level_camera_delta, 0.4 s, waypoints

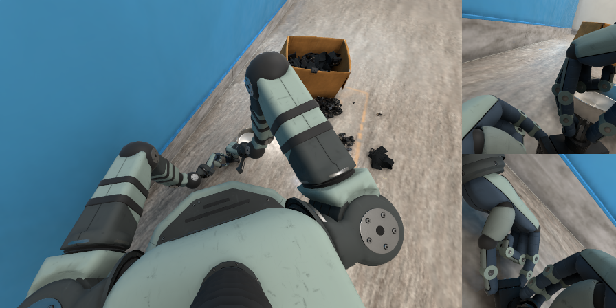R 7 671 324, 0 100 0, -75 0 66, 8, tips 12 28 105, 21 47 106, 6 48 106, -9 36 47. L -23 699 319, 86 49 17, 20 0 -98, 15, tips 12 -20 104, 13 -57 105, 5 -38 53, -9 -36 47. Head -17 63. Camera 723, 0 89 45, 100 0 0

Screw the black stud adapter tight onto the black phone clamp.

R500500500500500500512t501493500i500508500m500507499r500500502 L500500500500500500485t502475492i504524490m500500500r500500500
